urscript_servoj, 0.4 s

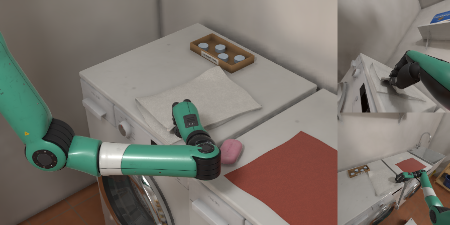R joints 43 14 76 82 -103 -92, 559 -118 55, 35 61 -71, 35 61 71, 0, tips 24 47 155, 32 62 155, 6 62 153. Camera -152 -1028 962, 48 64 -60, 79 -62 -4
servoj([0.7538, 0.2485, 1.3244, 1.4273, -1.7989, -1.6026])
rq_move(255)
set_thumb([0.024, 0.047, 0.155])
set_index([0.032, 0.062, 0.155])
set_middle([0.006, 0.062, 0.153])

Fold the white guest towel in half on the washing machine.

servoj([0.7452, 0.2483, 1.2971, 1.4208, -1.7860, -1.6277])
set_thumb([0.025, 0.082, 0.140])
set_index([0.028, 0.040, 0.145])
set_middle([0.007, 0.056, 0.149])
